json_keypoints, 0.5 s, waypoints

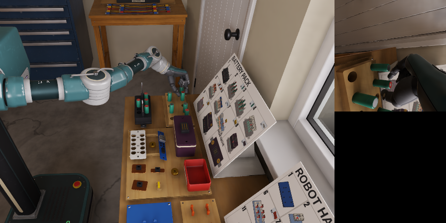R 703 188 63, 33 -47 -82, 82 57 0, 16, tips 16 25 124, 15 68 126, 7 44 74, -10 40 66, -21 39 60. Camera 563 -749 758, 6 75 -65, 100 -6 2
{"arm": {"points": [663.6, 244.3, 161.3, 688.1, 177.7, 62.9, 717.3, 198.2, 62.8], "thumb": [15.5, 25.4, 124.3], "index": [15.3, 68.4, 125.5], "middle": [6.6, 43.7, 73.8], "ring": [-10.1, 40.3, 66.0], "little": [-20.9, 39.4, 59.6]}}

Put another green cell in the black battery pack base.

{"arm": {"points": [664.0, 243.7, 161.7, 690.3, 178.4, 63.3, 715.9, 196.3, 63.2], "thumb": [15.5, 29.4, 124.3], "index": [15.3, 64.4, 125.5], "middle": [6.6, 43.8, 74.0], "ring": [-10.1, 40.4, 66.1], "little": [-21.4, 39.2, 59.0]}}
